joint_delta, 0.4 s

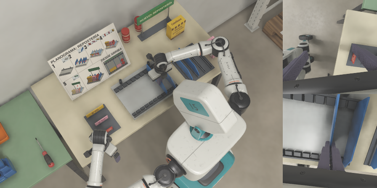R joints 89 37 -97 97 -92 83 -112, 476 -165 81, 0 0 -100, -14 -99 0, 3. L joints 93 77 -79 124 -81 101 -32, 350 331 197, 0 0 -100, 99 16 0, 128. Torso joints 402. Base. Camera -87 448 1852, 30 -25 -92, -69 -72 -3

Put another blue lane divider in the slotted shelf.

R493499497497494493500521 L500499500499500500500500
